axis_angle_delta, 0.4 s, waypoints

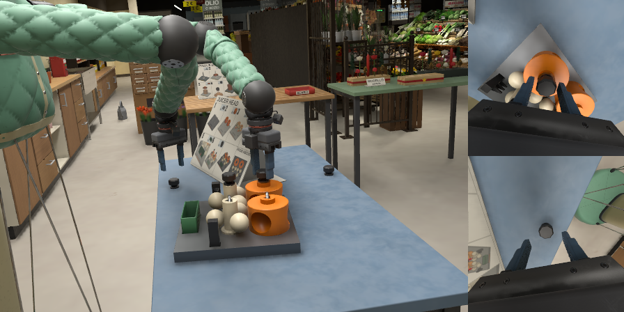R 433 352 904, 0 -1 -100, -69 -73 0, 62. L 769 68 958, -1 0 -100, 70 -71 0, 46. Base. Camera 870 -1137 1354, -14 95 -27, 99 12 -8

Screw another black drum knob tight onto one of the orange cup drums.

right position: 0.0 0.0 0.0
left position: 0.0 0.0 0.0; rotation: -0.19 -0.68 -0.70 0.3; gripper: 3.1
base: 0.0 0.0 0.0
